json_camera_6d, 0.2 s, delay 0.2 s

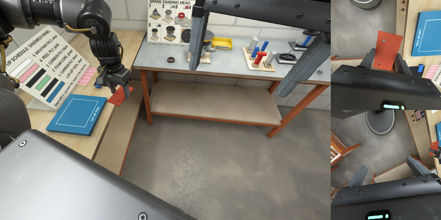R 98 -52 214, 0 62 79, -90 -35 27, 110. L -185 -70 645, 0 62 78, -91 -32 25, 57. Base. Head 26 52. Camera 679, 0 -62 -79
{"right": {"position": [0.098, -0.052, 0.214], "rotation": [-0.440, 0.708, -0.553, -0.898, -0.348, 0.270], "gripper": 0.110}, "left": {"position": [-0.185, -0.070, 0.645], "rotation": [-0.411, 0.714, -0.567, -0.912, -0.325, 0.252], "gripper": 0.057}, "base": [0.000, 0.000, 0.000], "head": [0.455, 0.908]}

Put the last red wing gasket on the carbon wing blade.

{"right": {"position": [0.097, -0.054, 0.216], "rotation": [-0.440, 0.707, -0.554, -0.898, -0.347, 0.272], "gripper": 0.110}, "left": {"position": [-0.186, -0.071, 0.647], "rotation": [-0.411, 0.715, -0.565, -0.911, -0.320, 0.258], "gripper": 0.048}, "base": [-0.071, 0.005, -0.155], "head": [0.453, 0.907]}
